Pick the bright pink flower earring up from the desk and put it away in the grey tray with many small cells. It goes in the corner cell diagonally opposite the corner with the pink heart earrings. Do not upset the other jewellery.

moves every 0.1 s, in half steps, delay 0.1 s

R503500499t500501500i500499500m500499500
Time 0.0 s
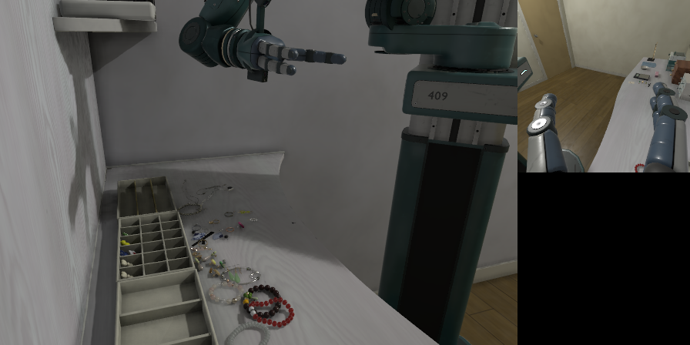C521 R522512389575507435434499425106t500437622i510562623m490562623e517466435

R498510508504500505500t500509500i500491500m500491500
R489528517511500509500t500512500i500488500m500488500
R479550530519500515500t500511499i500489499m500489499
R471568539525502521500t500508499i500490499m500490499
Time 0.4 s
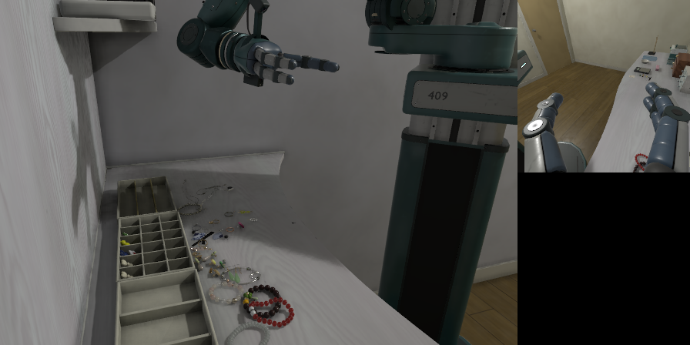C521 R519518393575517436435501424089t500448623i510551624m490551624e516467437

R466582545531502526500t500507500i500489500m500489500
R464592549538502530500t500506500i500488500m500488500
R463596550541504534500t500506500i500488500m500488500
R462596552542506535500t500507500i500488500m500488500
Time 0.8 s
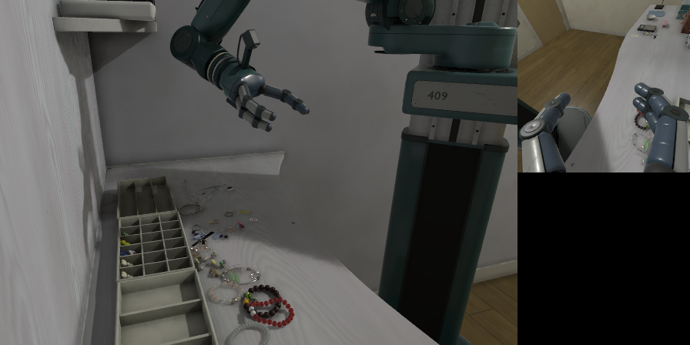C521 R509542405564552444432507427066t500456622i510536623m490536623e514471441

R464596553545508539500t500508500i500488500m500488500
R466598550546508541500t500508500i500488500m500488500
R467600548548508545500t500509500i500488500m500488500
R466600545552510550500t500509500i500488500m500488500
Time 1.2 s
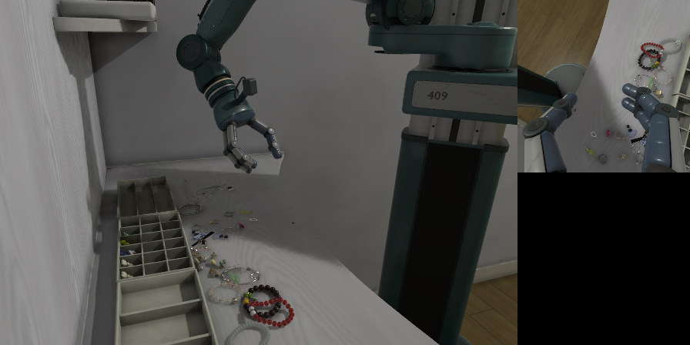C521 R502562415544581461426509434046t500464622i510524623m490524623e514472442

R470592538552512550500t500511500i500495500m500495500
R477582533550514550500t500512500i500495500m500495500
R485566524542512544500t500512500i500496500m500496500e508508461
R490546515532508536500t500502500i500498500m500498500
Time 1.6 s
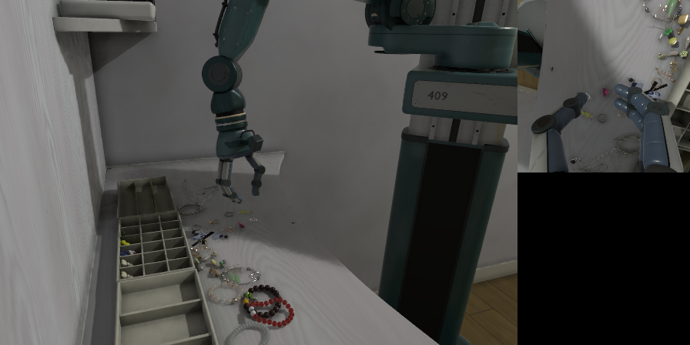C521 R495582424507600495417503444023t500479622i510516623m490516623e515473435

R494526506519504524500t500510497i500490497m500490497
Rt500505500i500499500m500499500
Rt500509497i500495498m500495498
Rt500515494i500490496m500490496
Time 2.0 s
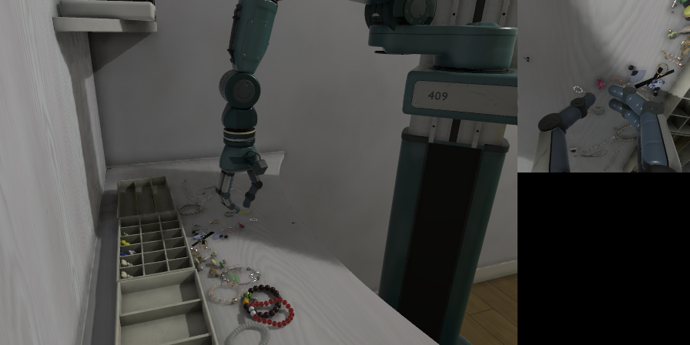C521 R494584425500600500416500445013t500485621i510512622m490512622e515474431

Rt500499501i500502501m500502501
R503500499i500505502m500505502
R502502501t500492504
R504512505
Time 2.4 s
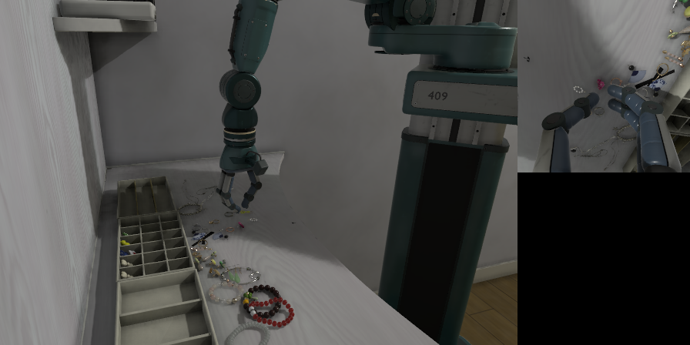C521 R494584425500600500416500445013t500485622i510513623m490513623e515474431

R506524510
R504532509
R503534506
R504528505
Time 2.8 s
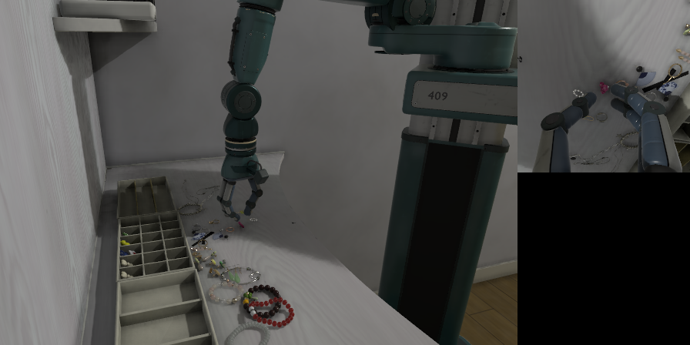C521 R495591426500600500416500445016t500485622i510514623m490514623e513480431

R503520502
R504514500
R503508499
hold
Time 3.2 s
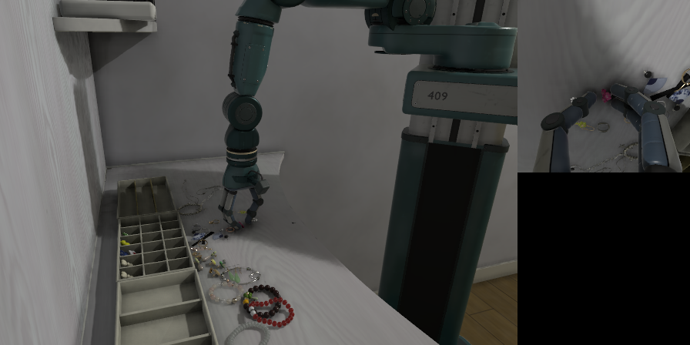C521 R495594427500600500416500445016t500485622i510514623m490514623e513483431

hold
R502500501
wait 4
Rt500505500i500495500m500495500
R503500499
Rt500505500i500495500m500495500
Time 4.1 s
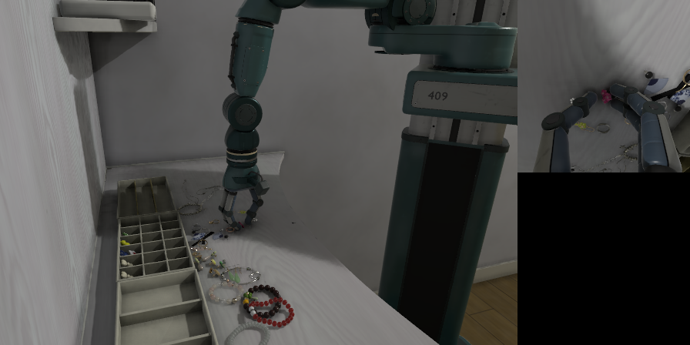C521 R495594427500600500416500445010t500487622i510512623m490512623e513483431

Rt500505500i500495500m500495500
Rt500505500i500495500m500495500
Rt500505500i500495500m500495500
R502500501t500502500i500497500m500497500
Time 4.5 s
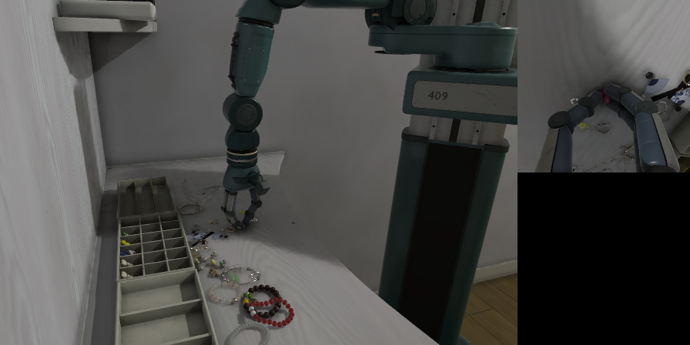C521 R495594427500600500416500445001t500492623i510507623m490507623e513483431

Rt500504498i500498499m500498499
Rt500506496i500496497m500496497
hold
Rt500507497i500495498m500495498
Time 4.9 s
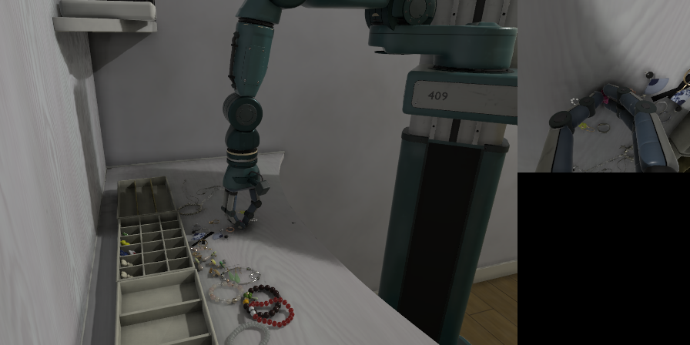C521 R495594427500600500416500445000t500493621i510506622m490506622e513483431

hold
hold
hold
R503498499
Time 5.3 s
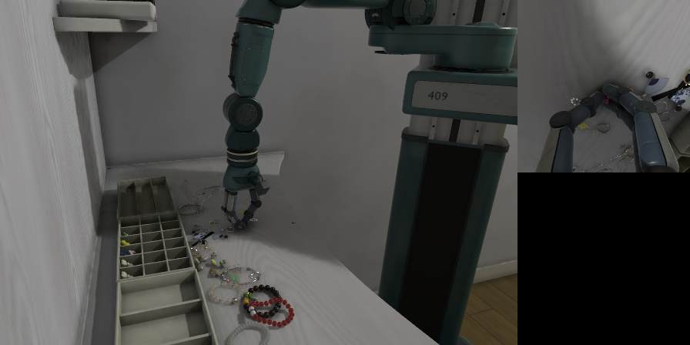C521 R495594427500600500416500445000t500494621i510506623m490506623e513483431

R503494499
R501486498
R498474499
R491464500
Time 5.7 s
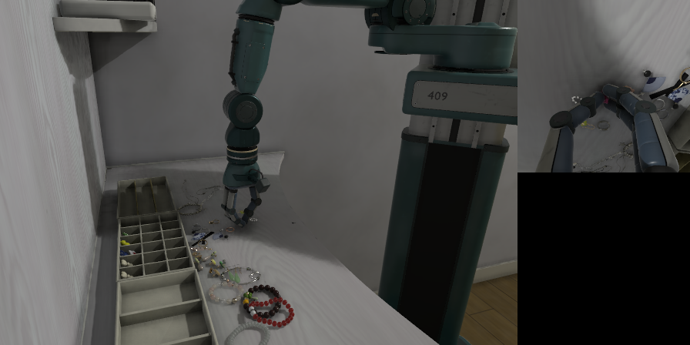C521 R495591427500600500416500445000t500494622i510506623m490506623e513480431

R473456499499504506500
R456454496498508512500
R441462495497514519500
R429476495495520522500
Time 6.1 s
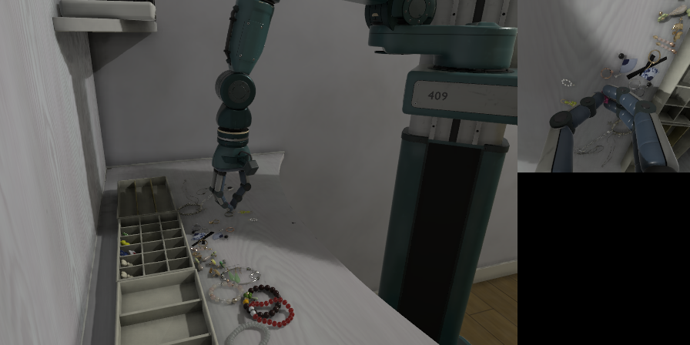C521 R486582426491600498414492450000t500494622i510506623m490506623e514474433

R423488498493524526500
R425496499493522526500
R429504497493518521500
R437508497494514515500
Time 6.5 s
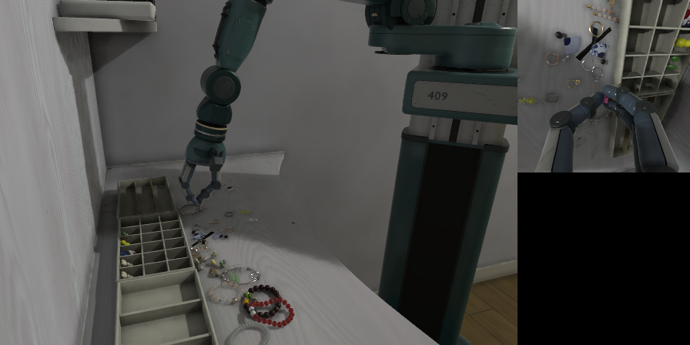C521 R469582425474597496410474466000t500494622i510506623m490506623e512477433

R453508499495510509500
R469506499497504505500
R485502498
R497498501501500503500
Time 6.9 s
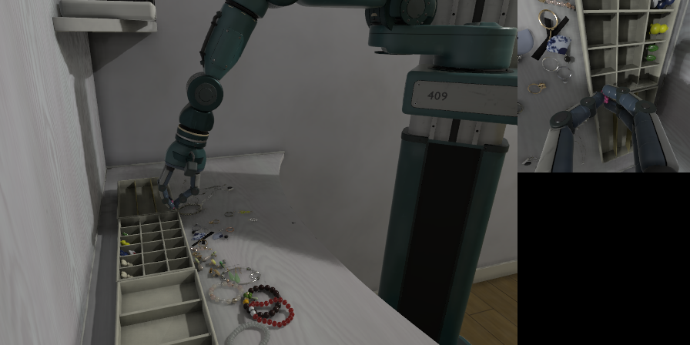C521 R461583425470595495409470470000t500494622i510506623m490506623e511482434

R503498499
hold
hold
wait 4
R501506498
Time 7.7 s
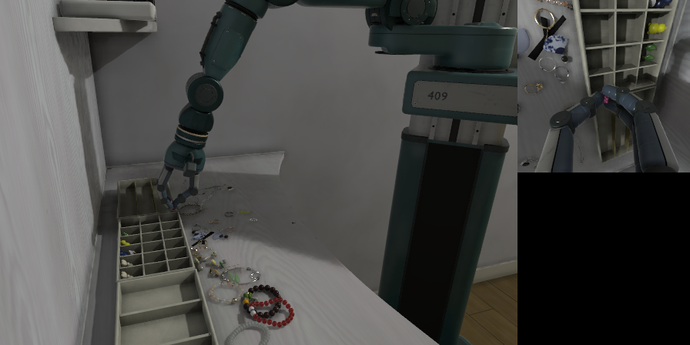C521 R461583425469595495410469470000t500494622i510506623m490506623e511482433

R499516497
R499518497
R499516497
R501512498
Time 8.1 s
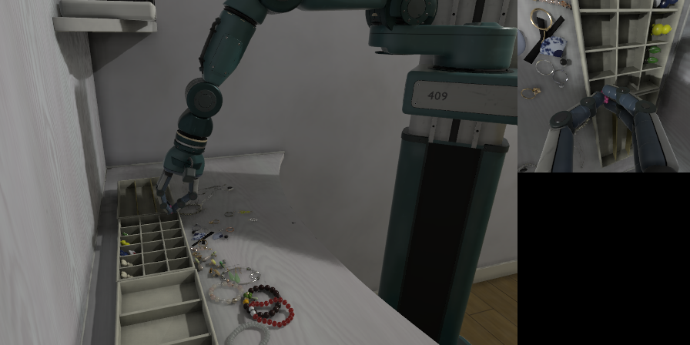C521 R460586424470595495410470470000t500494622i510505623m490506623e510486433

R503506499
R503502499
hold
hold
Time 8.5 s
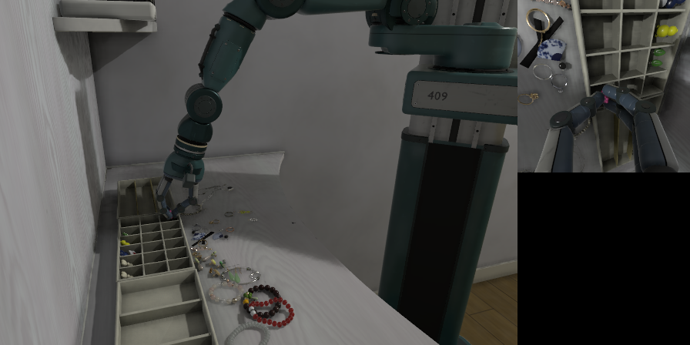C521 R460588424470595495410470470000t500494622i510505623m490506623e510487433

R498496499t500504499i500497499
R497496498t500501500i500499500m500499500
R497496498t500499500i500501500m500501500
R497496498t500498500i500502500m500502500
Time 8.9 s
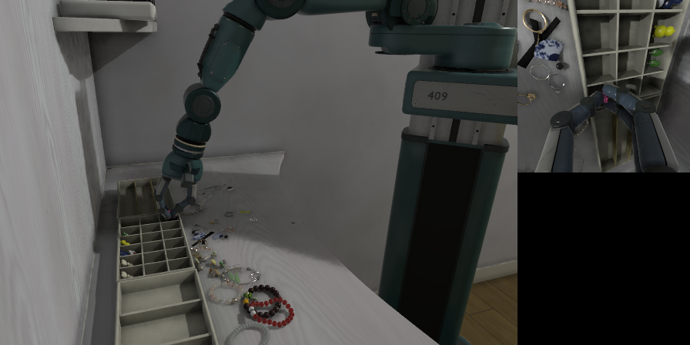C521 R459588424470595495410470470000t500493622i510506623m490506623e510487432

Rt500497500i500504500m500504500
Rt500496500i500505500m500505500
R502494501t500496500
R502488501i500503500
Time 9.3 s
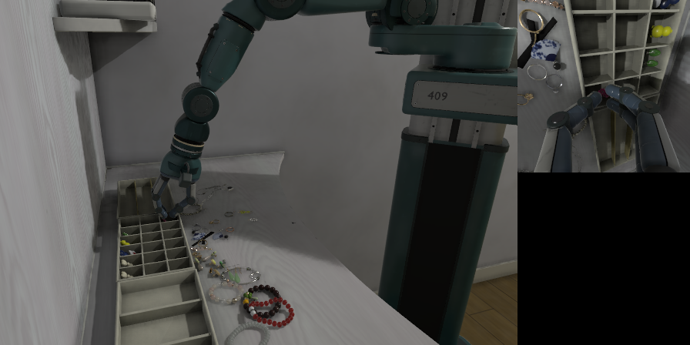C521 R459587424469595495410469470007t500489622i510510623m490511623e510487432

R503482499t500498500
R504476500m500501500
R502476501
R502480501
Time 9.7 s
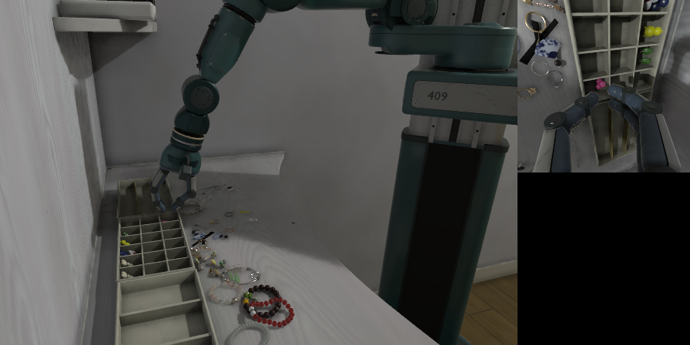C521 R459583424469595495410469470010t500487622i510512623m490512623e511483433

hold
hold
R502498501
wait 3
R507480499t500491500i500509500m500508500
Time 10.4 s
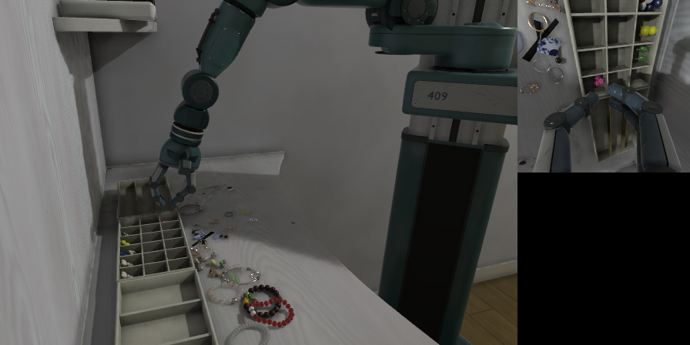C521 R459582424469595495410470470010t500487622i510512623m490512623e511482433

R514462499t500483500i500517500m500517500
R525450500t500477500i500524500m500523500
R536444502
R544444504i500511500
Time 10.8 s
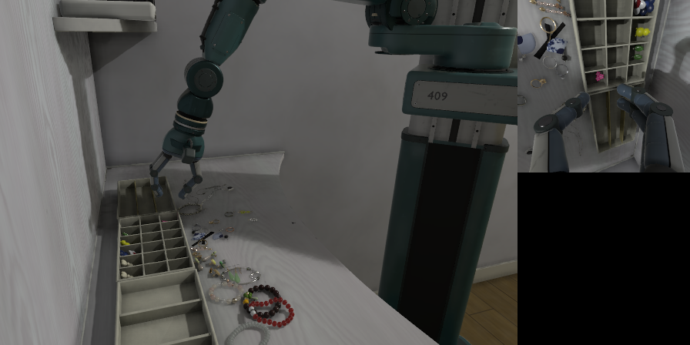C521 R463573424469595495410469470046t500469623i510529623m490529624e514471433

R547450506
R539462503t500498500
R530474503
R517486503m500501500
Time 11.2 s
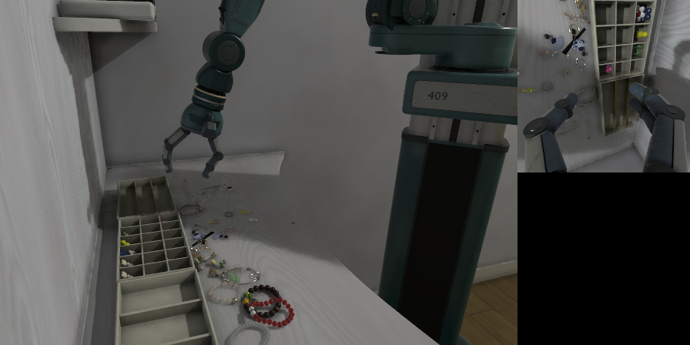C521 R471564425469595495410469470059t500463622i510536623m490536623e519460433

hold
hold
hold
hold
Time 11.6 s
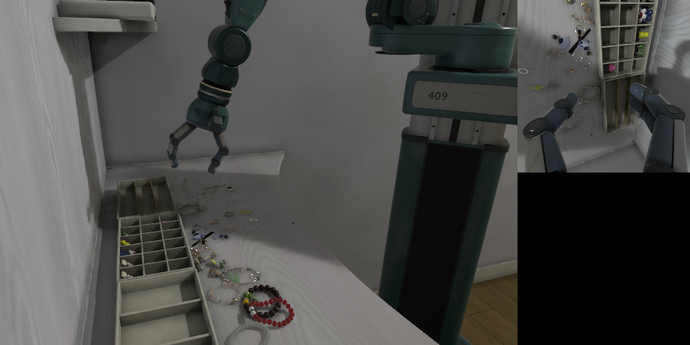C521 R472563425469595495410469470060t500462622i510536623m490536623e520460433

hold
hold
hold
hold
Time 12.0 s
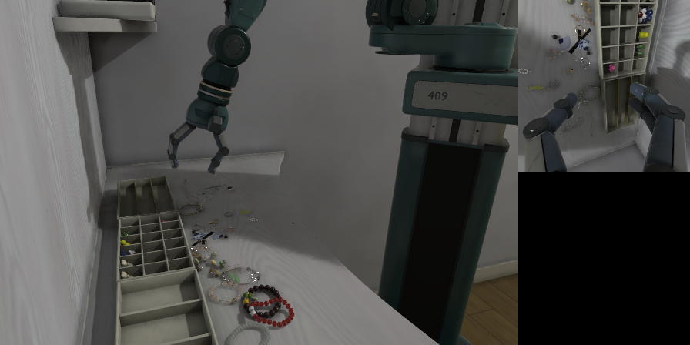C521 R472563425469595495410469470060t500462622i510536623m490536623e520460433

hold
hold
hold
hold
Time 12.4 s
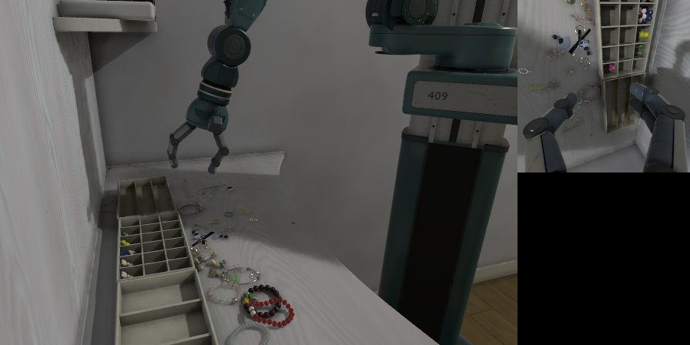C521 R472563425469595495410469470060t500462622i510536623m490536623e520460433

done
